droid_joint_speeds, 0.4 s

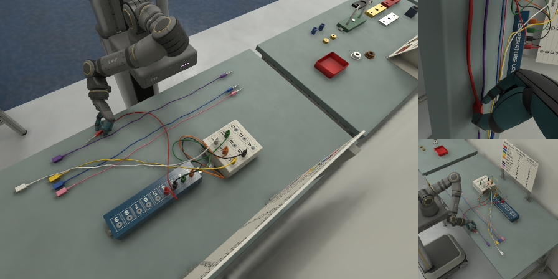R joints 0 70 -67 140 -34 -86 -3, 269 -332 15, 16 -68 -71, 97 24 0, 11, tips 13 23 105, 13 56 105, 5 37 62. Torso joints 578. Base. Camera 804 -329 747, -33 36 -87, 62 78 10

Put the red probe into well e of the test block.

[0.00, 0.01, 0.01, 0.00, 0.01, 0.00, 0.00, 0.87, 0.000, 0.003, 0.000, 0.000, -0.003, 0.000, 0.000, 0.000, 0.000, 0.000, 0.000, 0.000, 0.000]
